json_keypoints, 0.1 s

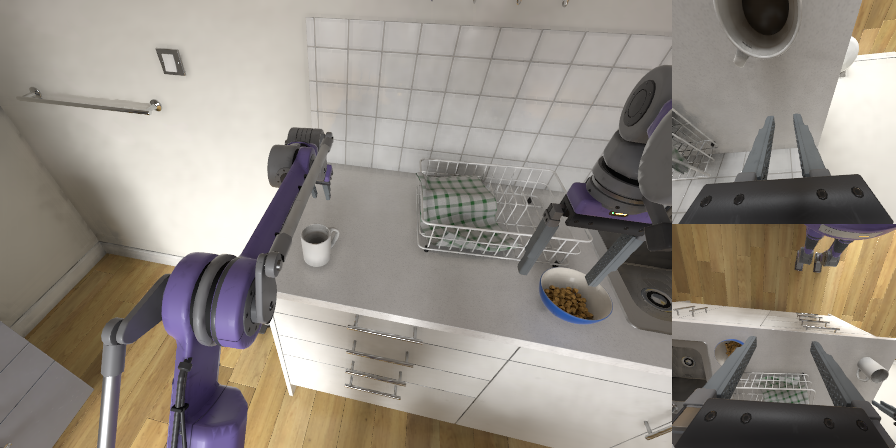R 389 -228 340, 0 0 -100, 0 100 0, 80. L 726 217 138, 43 0 -90, 0 100 0, 27. Camera 37 18 707, 71 16 -69, 22 -98 0
{"right": {"points": [388.7, -228.0, 459.5, 389.0, -277.9, 339.5, 388.9, -177.9, 339.6]}, "left": {"points": [675.1, 216.4, 246.4, 726.4, 240.4, 138.0, 726.5, 193.4, 137.8]}}

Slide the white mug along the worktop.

{"right": {"points": [388.2, -228.1, 459.7, 388.5, -278.0, 339.7, 388.5, -178.0, 339.8]}, "left": {"points": [625.9, 226.7, 250.3, 673.2, 252.7, 140.2, 673.3, 201.7, 140.0]}}
